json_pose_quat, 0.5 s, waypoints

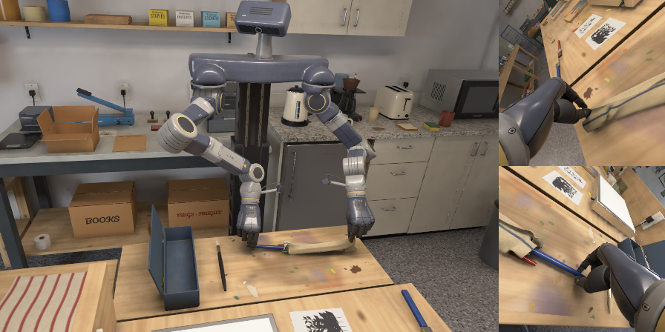R 423 -99 26, 0 0 -100, 98 -22 0, 0, tips 15 36 124, 17 58 126, 7 45 62, -10 42 56, -22 41 51. L 495 218 71, 0 0 -100, -100 10 0, 0, tips 14 -39 125, 17 -52 126, 6 -45 63, -10 -43 56, -22 -42 51. Base. Camera 1336 -342 777, -87 21 -44, 21 98 5
{"right": {"position": [0.423, -0.099, 0.026], "rotation": [0.001, 0.780, 0.626, 0.000], "gripper": 0.000, "thumb": [0.015, 0.036, 0.124], "index": [0.017, 0.058, 0.126], "middle": [0.007, 0.045, 0.062], "ring": [-0.010, 0.042, 0.056], "little": [-0.022, 0.041, 0.051]}, "left": {"position": [0.495, 0.218, 0.071], "rotation": [0.001, 0.671, -0.742, 0.001], "gripper": 0.000, "thumb": [0.014, -0.039, 0.125], "index": [0.017, -0.052, 0.126], "middle": [0.006, -0.045, 0.063], "ring": [-0.010, -0.043, 0.056], "little": [-0.022, -0.042, 0.051]}, "base": [0.000, 0.000, 0.000]}

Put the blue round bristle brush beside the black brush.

{"right": {"position": [0.434, -0.181, 0.036], "rotation": [0.000, 0.750, 0.662, -0.001], "thumb": [0.016, 0.051, 0.120], "index": [0.019, 0.044, 0.120], "middle": [0.007, 0.045, 0.063], "ring": [-0.011, 0.042, 0.056], "little": [-0.022, 0.042, 0.051]}, "left": {"position": [0.495, 0.217, 0.071], "thumb": [0.017, -0.054, 0.120], "index": [0.018, -0.038, 0.121], "ring": [-0.011, -0.043, 0.055], "little": [-0.021, -0.041, 0.051]}}
